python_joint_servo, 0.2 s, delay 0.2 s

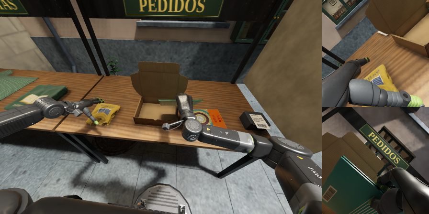R joints 57 32 -83 116 -28 -73 79, 529 -39 1052, 79 3 -62, 60 22 77, 4, tips 13 36 124, 23 55 125, 4 54 126, -12 53 121, -27 54 109. L joints 64 89 -81 106 74 -29 14, 442 448 976, 14 -3 -99, -98 17 -14, 96, tips 80 10 105, 25 -136 106, 4 -143 111, -22 -144 99, -36 -119 90. Torso joints 370. Base. Camera 73 12 1464, 69 8 -72, 11 -99 0
right.servo_j([0.994, 0.564, -1.453, 2.023, -0.487, -1.266, 1.378])
right.gripper.move(0.004)
right.move_thumb(0.013, 0.036, 0.124)
right.move_index(0.023, 0.055, 0.125)
right.move_middle(0.004, 0.054, 0.126)
right.move_ring(-0.012, 0.053, 0.121)
right.move_little(-0.027, 0.054, 0.109)
left.servo_j([1.115, 1.562, -1.416, 1.849, 1.297, -0.503, 0.252])
left.gripper.move(0.096)
left.move_thumb(0.080, 0.010, 0.105)
left.move_index(0.025, -0.136, 0.106)
left.move_middle(0.004, -0.143, 0.111)
left.move_ring(-0.022, -0.144, 0.099)
left.move_little(-0.036, -0.119, 0.090)
torso.move(0.370)
base.move(0.000, 0.000, 0.000)

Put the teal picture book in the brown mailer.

right.servo_j([1.040, 0.334, -1.451, 1.791, -0.457, -1.260, 1.361])
right.gripper.move(0.000)
right.move_thumb(0.019, 0.067, 0.109)
right.move_index(0.020, 0.036, 0.116)
right.move_middle(0.005, 0.047, 0.122)
right.move_ring(-0.012, 0.049, 0.120)
right.move_little(-0.025, 0.052, 0.108)
left.servo_j([1.116, 1.562, -1.415, 1.851, 1.297, -0.505, 0.252])
left.move_index(0.025, -0.137, 0.104)
left.move_ring(-0.022, -0.145, 0.097)
torso.move(0.369)
